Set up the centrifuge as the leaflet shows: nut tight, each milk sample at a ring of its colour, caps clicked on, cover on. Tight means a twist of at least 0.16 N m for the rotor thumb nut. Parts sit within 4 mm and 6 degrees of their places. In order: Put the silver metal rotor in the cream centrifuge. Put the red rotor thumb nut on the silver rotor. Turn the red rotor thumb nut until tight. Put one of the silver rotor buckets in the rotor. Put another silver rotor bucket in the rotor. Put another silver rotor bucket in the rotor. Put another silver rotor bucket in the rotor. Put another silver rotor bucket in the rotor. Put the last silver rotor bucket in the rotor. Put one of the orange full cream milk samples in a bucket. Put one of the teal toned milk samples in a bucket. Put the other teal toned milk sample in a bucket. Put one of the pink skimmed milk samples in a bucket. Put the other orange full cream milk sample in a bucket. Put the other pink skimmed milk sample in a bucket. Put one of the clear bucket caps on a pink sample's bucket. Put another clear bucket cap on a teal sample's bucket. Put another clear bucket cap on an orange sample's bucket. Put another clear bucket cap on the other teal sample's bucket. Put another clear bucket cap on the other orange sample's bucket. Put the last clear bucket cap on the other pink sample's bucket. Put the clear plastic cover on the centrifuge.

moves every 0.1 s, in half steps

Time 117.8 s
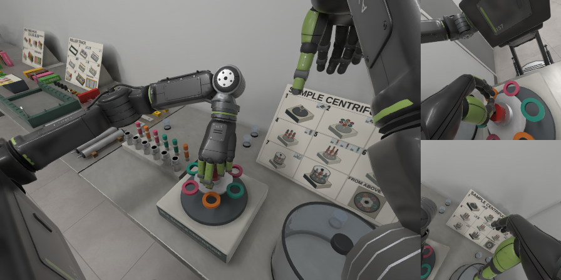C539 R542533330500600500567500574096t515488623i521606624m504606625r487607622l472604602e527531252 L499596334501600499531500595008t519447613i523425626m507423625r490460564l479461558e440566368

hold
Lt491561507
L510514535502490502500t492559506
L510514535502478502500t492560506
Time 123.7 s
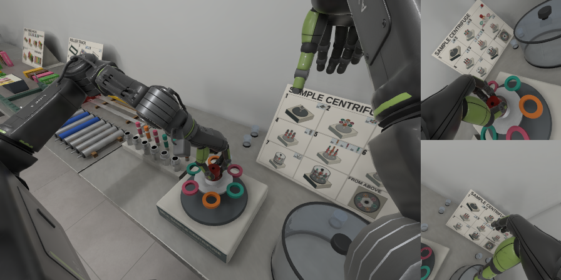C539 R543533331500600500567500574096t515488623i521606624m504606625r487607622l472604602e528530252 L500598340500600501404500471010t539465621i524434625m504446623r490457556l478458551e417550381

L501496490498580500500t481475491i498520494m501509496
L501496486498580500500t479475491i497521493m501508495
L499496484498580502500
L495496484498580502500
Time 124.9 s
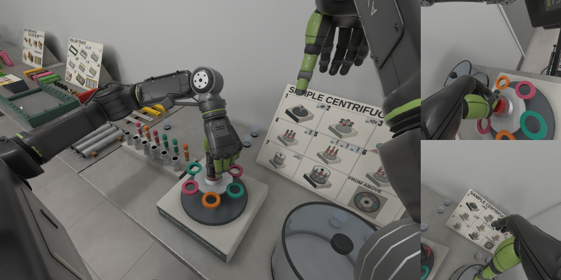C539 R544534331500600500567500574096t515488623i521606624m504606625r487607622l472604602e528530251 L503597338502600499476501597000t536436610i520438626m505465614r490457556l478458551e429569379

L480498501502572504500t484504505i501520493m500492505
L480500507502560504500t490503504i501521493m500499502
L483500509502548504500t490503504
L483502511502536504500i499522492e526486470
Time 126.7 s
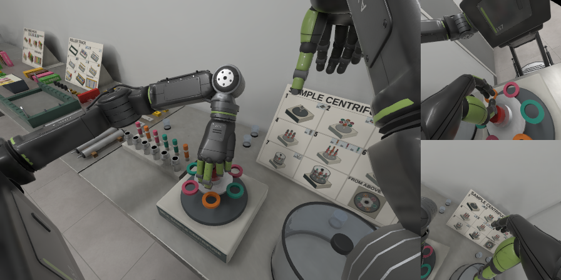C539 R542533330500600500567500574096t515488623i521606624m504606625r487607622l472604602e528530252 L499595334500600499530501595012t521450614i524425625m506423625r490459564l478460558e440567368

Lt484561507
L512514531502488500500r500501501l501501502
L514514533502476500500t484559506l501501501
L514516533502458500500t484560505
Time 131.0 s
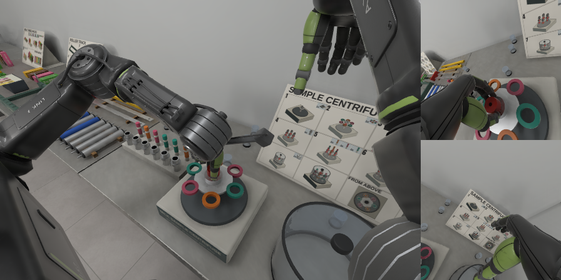C539 R543534331500600500567500574096t515488623i521606624m504606625r487607622l472604602e528530252 L500597338500600500505500400025t515473624i524433625m506433625r490460561l479460555e439538356

L498500500500512500500r500500497l500500498
L498500500500526500500t503476492i498512496m500513495r500499497l500500498
L498500502498538500500t502474492l500500498
L498500502498550500500t501471490i498514496m500515494r500499498l500499498
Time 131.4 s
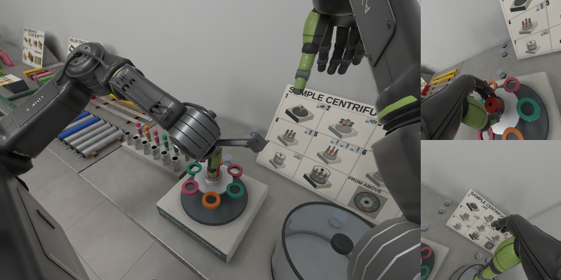C539 R543534331500600500567500574096t515488623i521606624m504606625r487607622l472604602e528530252 L500597338500600500483500401024t518473624i523434625m505435625r490459558l479460553e437538359

L498498502500562498500t500469489i498514496r500499498
L500498502500570498500t497470489l500499499
L500500502500574500500t494470489m501512495r500499499l500499499
L500500502500574500500t490471488i499515495r499499499e453514549
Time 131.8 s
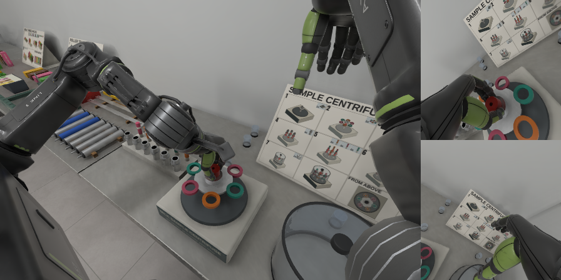C539 R543534331500600500567500574096t515488623i521606624m504606625r487607622l472604602e528530252 L500598338499600500438499421020t528471624i523433625m505438624r490458557l478459551e428540368

L502498500500574498500t486471488m501509496l500499499
L502498498500576498500t482471488r499499499
L502498496500578498500t477472488i499516495m501505497
L502498496500578498500t487471489i498517495m501510496
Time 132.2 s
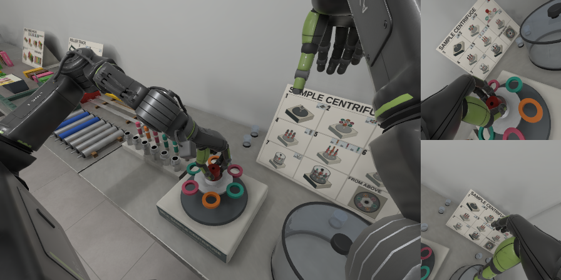C539 R543534331500600500567500574096t515488623i521606624m504606625r487607622l472604602e528530252 L500598339500600500407500463014t537467621i523434625m504443622r489458556l478458551e419545378

L502496494498578498500e464538534
L501496490498580500500t482474490i498518495m502506497r500499500
L503496488498580500500
L501496486498578500500t476477491i500517495
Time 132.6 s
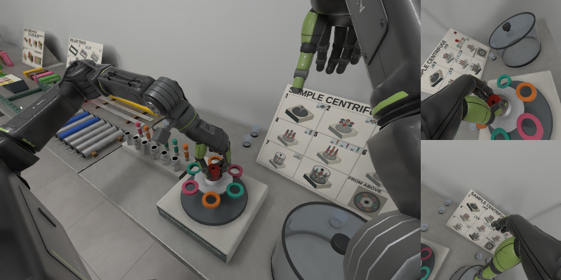C539 R543534332500600500567500574096t515488623i521606624m504606625r487607622l472604602e528530252 L500598341501600500401501515004t543461619i521433625m505450622r490457556l478458551e412553384

L499496484498578500500
L497496482498580502500t477481494i501517496
L495496484498580504500
L493496484498580504500t478491498e541538487
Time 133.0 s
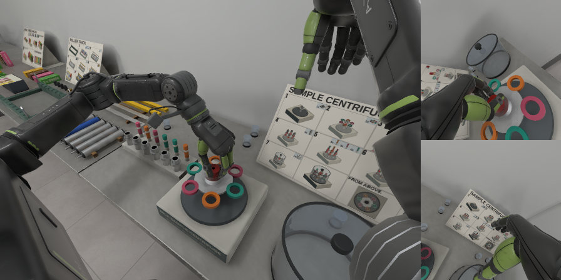C539 R543534331500600500567500574096t515488623i521606624m504606625r487607622l472604602e528530251 L502598340502600501419501558000t543449615i522434625m505452621r490457556l478458551e415563386

L491496487498580504500t478489497i499521494m500503497
L487496487498580504500
L485496489500580504500
L483498491500578504500t477497502i499520494m500497501
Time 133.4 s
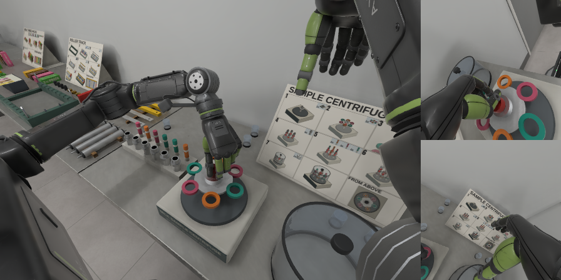C539 R544534331500600500567500574096t515488623i521606624m504606625r487607622l472604602e528530251 L503598338502600500467501594000t540439610i521436625m505460616r490457556l478458551e425569381

L482498493502578504500e563498454
L480498501502572506500t484502504i500520493m500496503
L480500505502562504500
L482502507502550504500
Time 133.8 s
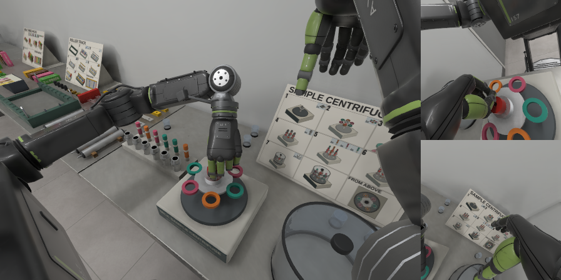C539 R544534330500600500567500574096t515488623i521606624m504606625r487607622l472604602e527530252 L503597336501600499514501599000t531435610i522438625m505461616r490457556l478458551e437569372

L482502507502538502500t489503503i499521493m500497503e528490472
L483504509502526502500
L483504511502514502500t488502503i498521493
Lt488501503
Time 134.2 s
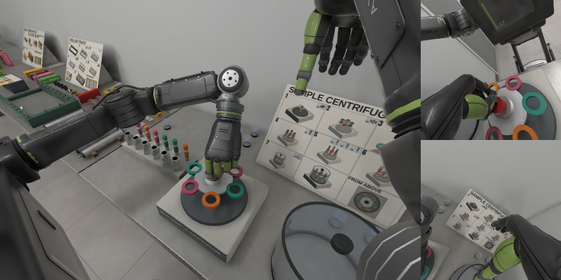C539 R544534330500600500567500574096t515488623i521606624m504606625r487607622l472604602e528530252 L503597336501600499528501596000t531436611i523438626m505462616r490457556l478458551e441567368

Lm500496503
Lt488500502i498522492
Lt490503503i498519493m500495503l500500501
Lt487518509i500508497m501484506r500502504
Lt489536513i501493499m501472508r501504505l501501504
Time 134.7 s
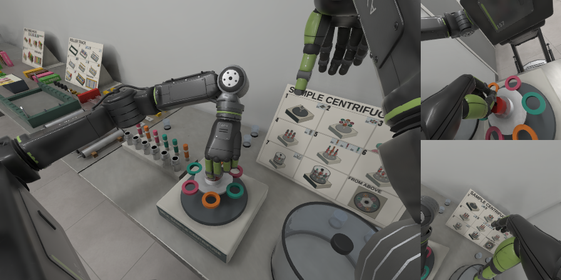C539 R544534331500600500567500574096t515488623i521606624m504606625r487607622l472604602e528530252 L503597336501600499528501596000t531435610i522437626m505460616r490458558l478458552e441567368

Lt489542514i501490500m501466509r500502509l501504506
Lt487546514i502488499m501466509l501502507
L491506517t485550513i501492500m501473504r500499504
Lt485554511m500492501r500500502l500500502
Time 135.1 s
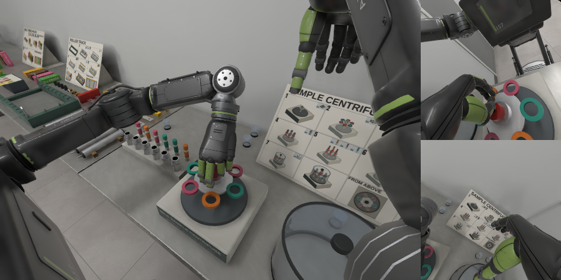C539 R541533330500600500567500574096t515488623i521606624m504606625r487607622l472604602e528530252 L499596335501600499530501595007t521445613i524425625m506422625r490459565l479461559e440567368

Lt485559509m500499500l500500501
Lt486560508m500504499
Lt486561508m500503500
L512512529502490500500t486560507
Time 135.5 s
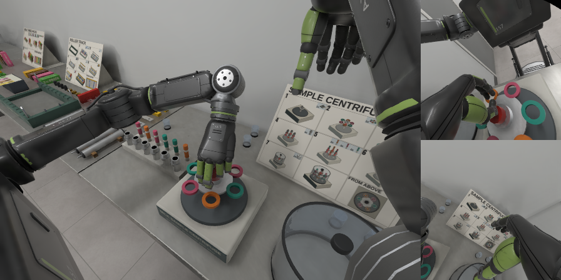C539 R542533329500600500567500574096t515488623i521606624m504606625r487607622l472604602e528530252 L499595334500600499530501595012t521451615i524425625m506425625r490460566l478461559e440567368

L512514533502478502500t485559507e487498513
L512516535502462502500t485559506
L512516535502446500500t484559506
L512516535502430500500t484558506
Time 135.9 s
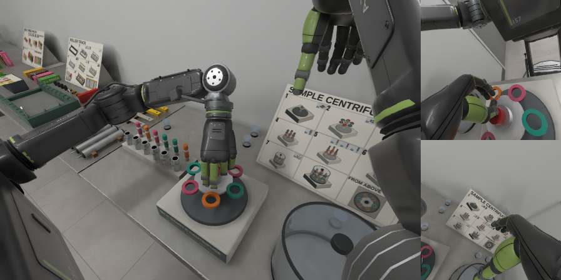C539 R542533330500600500567500574096t515488623i521606624m504606625r487607622l472604602e528531253 L499595333500600499502501600012t522452616i524425625m506425626r490460566l478461559e436567373

L510516537502414500500e431498554
L509516540502404502500t481556505
L505516540502402502500t479555504
L502518538502402500500t477554503e430466534
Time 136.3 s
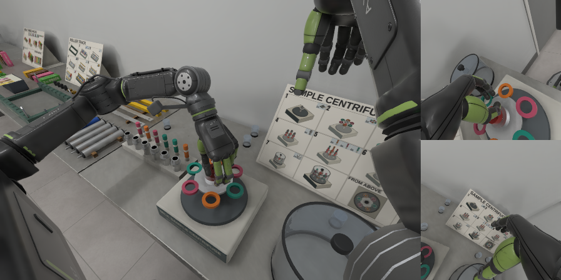C539 R543533330500600500567500574096t515488623i521606624m504606625r487607622l472604602e528531253 L500595334500600500447500585018t526458620i524425625m506425626r490460566l478461559e422564382

L502520536502402500500t475551500
L500520534500404500500t475546498
L496520532500406500500t474542497
L497502508498410498500t496499499
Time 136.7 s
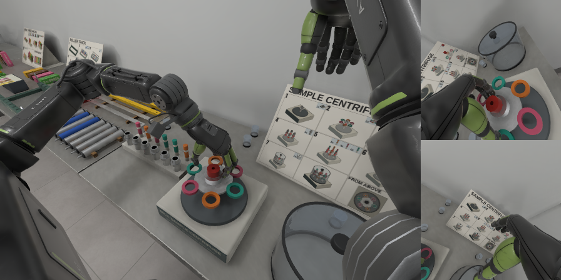C539 R543534332500600500567500574096t515488623i521606624m504606625r487607622l472604602e528530253 L500598339500600500405500530066t504506622i524425625m506425626r490460566l479461559e412553385

L498496494500410500500t508482503e512426467
L497494488502410500500t511479503
L498496494502408500500t509485501
L498500500500406500500e548452443
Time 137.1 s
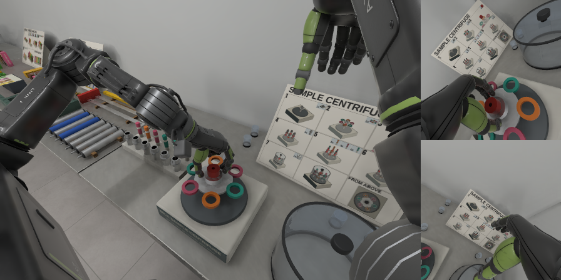C539 R543533330500600500567500574096t515488623i521606624m504606625r487607622l472604602e528530251 L500598338500600500410499457045t514484624i524425625m506425626r490460566l479461559e416540377

L498498502500404500500t502496500
L496498502502404500500
L496498498502406500500e562480430
L496498498500410500500e561504444
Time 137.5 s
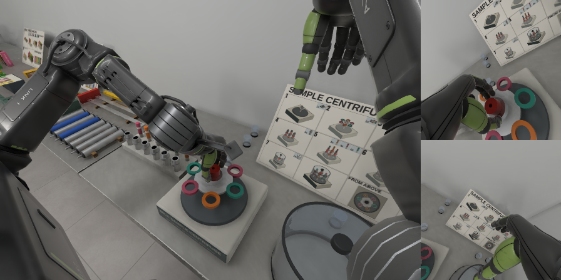C539 R543534331500600500567500574096t515488623i521606624m504606625r487607622l472604602e528530252 L500597338501600500459500409042t515482625i524425625m506425626r490460566l479461559e428533363

L496498498500420500500e560536468
L496500498500436502500e551542479
L496500500500452502500
L496498498500468500500
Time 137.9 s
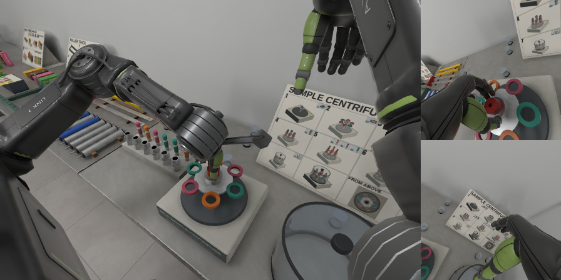C539 R543534331500600500567500574096t515488623i521606624m504606625r487607622l472604602e528530252 L500598338500600500502500400042t515482625i524425625m506425626r490460566l479461559e438539357

L498498498500484500500
hold
hold
L496498500
Lt500495500i500505500m500506500
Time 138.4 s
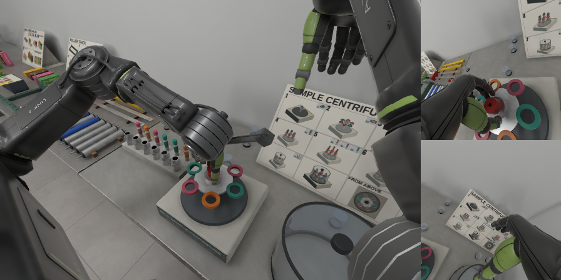C539 R543534331500600500567500574096t515488623i521606624m504606625r487607622l472604602e528530252 L500598338500600500506500400042t515482625i524425625m506425626r490460566l479461559e440539356

hold
Lt500495500i500505500m500506500
Lt500495500i500505500m500501499
Lt500495500i500505500m500501499
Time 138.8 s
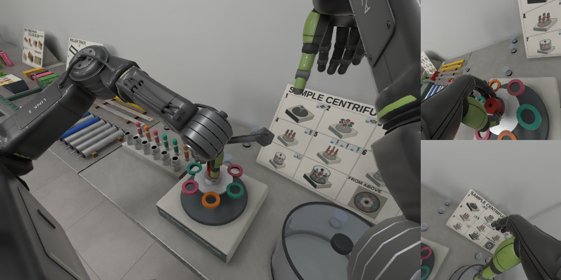C539 R543534331500600500567500574096t515488623i521606624m504606625r487607622l472604602e528530252 L500598338500600500506500400031t515476625i524432625m506429626r490460566l479461559e439539356

L498498498t500500499i500505500
Lt500498499i500501499
Lt501485496i499507498m500507498r500500498l500500499
Lt502475493i498512496m500511496r500500497l501500497
Lt502482496i499509498m500507498
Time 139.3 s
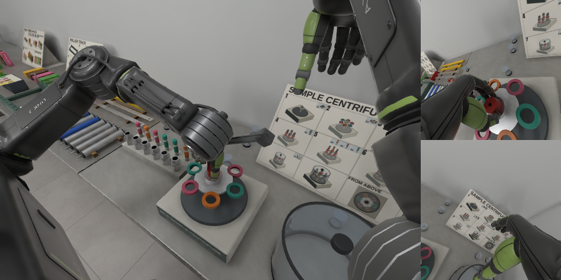C539 R543534331500600500567500574096t515488623i521606624m504606625r487607622l472604602e528530252 L500598338500600500505500400026t515474624i524433625m506432625r490460565l479461558e440539356

Lt502484496r500500497
L496498500t502481494i498510497m500508497r500500497l501500498
L496500500500502500500t502479494i498511497m500509497l500500498
L496498500500512500500r500500497l500500498
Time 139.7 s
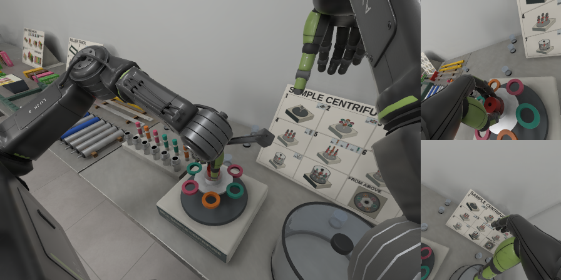C539 R543534331500600500567500574096t515488623i521606624m504606625r487607622l472604602e528530252 L500598338500600500504500400025t515473624i524433625m507432625r490460561l479461555e439539356

L496498500500524500500t502478494i498512497l500500498
L496498500500536498500t502476492i498513496m499510496r500499497l500499498
L496498502500546498500t501474491i498515496m499511496l500499498
L498500502500558500500t500471489i498516495m499512495r500499498l500499498
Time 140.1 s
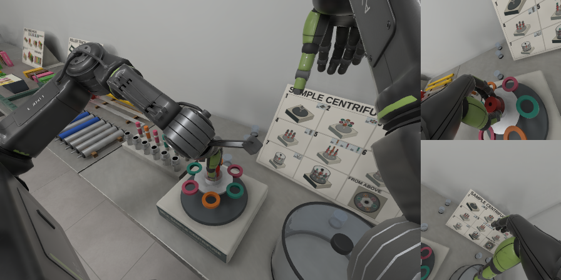C539 R543534331500600500567500574096t515488623i521606624m504606625r487607622l472604602e528530252 L500598338500600500475500403023t520472624i523434625m505434624r490459558l479460553e435539361

L500500502500568500500t497471489i498516495r500499498
L498498502500574500500m501510496l500499499e453506549
L498498502500574500500t492471489i499516495r500499499
L500498502500574500500t488472489m501507497r499499499
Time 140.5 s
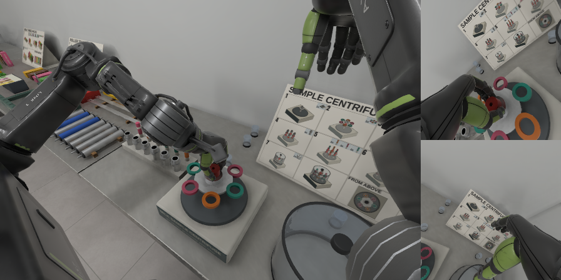C539 R543534331500600500567500574096t515488623i521606624m504606625r487607622l472604602e528530252 L500598339499600500431500428020t530471623i522434625m505438623r490458556l478459551e426540370

L500498500498576498500t483472488i499517494
L500498496498578498500t478472488m501504498r500499499e453530545
L500498496500576500500t487471489i498518495m501509497
L496498502502574500500
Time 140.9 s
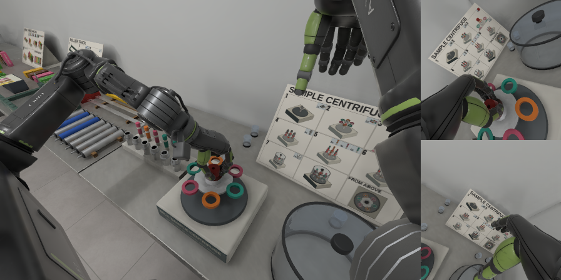C539 R544534331500600500567500574096t515488623i521606624m504606625r487607622l472604602e528530251 L501598337500600500405500468013t529465622i522437624m505436624r490457556l478459551e418546379

L493498508500574500500
L492498506498576500500
L494498506498574502500
L495498510498572502500t488479491i499515495m501514494
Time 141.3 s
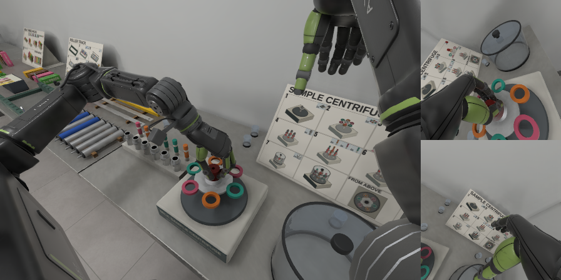C539 R543534331500600500567500574096t515488623i521606624m504606625r487607622l472604602e528530252 L501598337500600501404500529003t532457620i522440624m505438624r490457556l478459551e413556385

L495498512498572502500
L495498512498572502500e520540499
L493498510500574502500
L493498510500574502500
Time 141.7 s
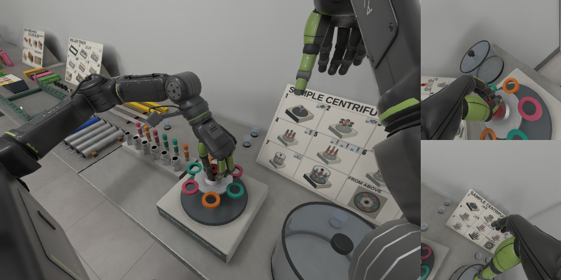C539 R543534331500600500567500574096t515488623i521606624m504606625r487607622l472604602e528530252 L501598337502600501432501573000t535447616i524441625m505441624r490457556l478459551e417564385

L493500510500574504500
L497500514500572504500t487493498i497515495m500513495
L497500514500572504500
L495502514500572504500e557500458
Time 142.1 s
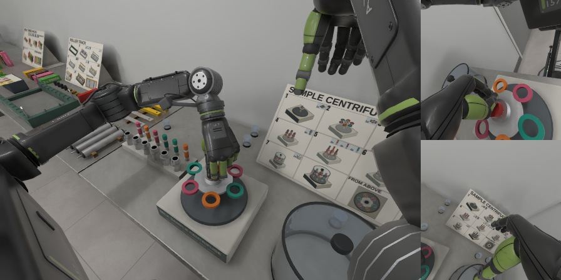C539 R543534331500600500567500574096t515488623i521606624m504606625r487607622l472604602e528530252 L501597336501600500479501598000t531440613i522441625m506445623r490457556l478459551e428570379

L495502514500570504500t488496499i498518493m500512494
L493502514502560502500
L491500517502550502500
L491500517502538504500i499520493e530488468
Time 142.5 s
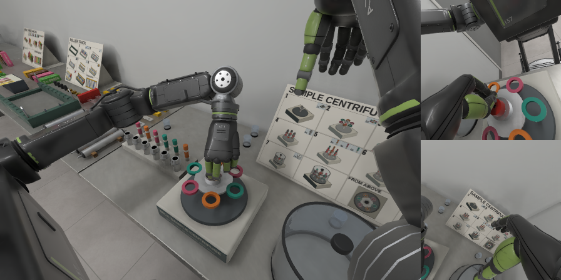C539 R543534330500600500567500574096t515488623i521606624m504606625r487607622l472604602e527530252 L502597336501600499521501598000t531437612i521440625m507448623r490457556l478459551e438569371

L489500517502526504500
Le507486490
L489500519
L489502521502500502500
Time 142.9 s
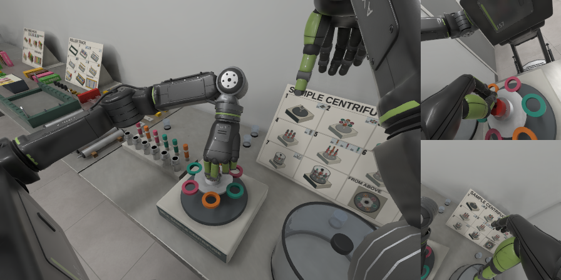C539 R543534330500600500567500574096t515488623i521606624m504606625r487607622l472604602e527530253 L502597335501600499529500596000t531438613i521441626m507450622r490457556l478459551e440567368

hold
Lt491499500i499519493m499506496r499500500
Lt489511506i500510496m500497500r500501502l500500501
Lt489531511i502493500m501483503r500502506l501501503
L491502521t489538512i502483500m501477503r500502509l501502507
Lt488541512i502486499m501478503
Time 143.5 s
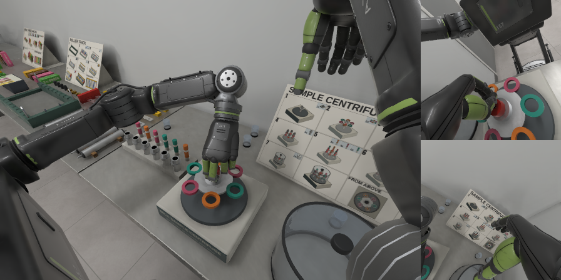C539 R543533331500600500567500574096t515488623i521606624m504606625r487607622l472604602e527530253 L501596336501600499529500596000t529440612i522434626m507436624r490459561l479460554e440566368

Lt486547512m499487501
Lt483553511m499495500r500500502l500500502
Lt482560509i500499500m499499500
Lt480563508
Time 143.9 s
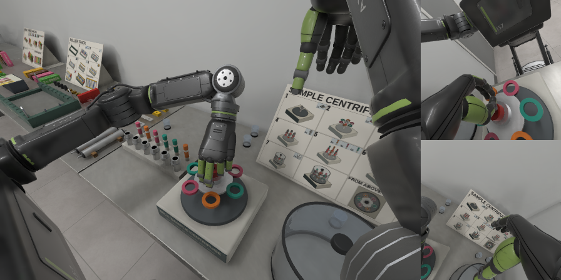C539 R542533330500600500567500574096t515488623i521606624m504606625r487607622l472604602e528531252 L499596335501600499530500595007t525446612i524425625m506424625r490460566l479461559e440566368

Lt480561508
L512514527502494502500t479560507
L514516531502482502500t478558506
L514516531502466500500t477558505
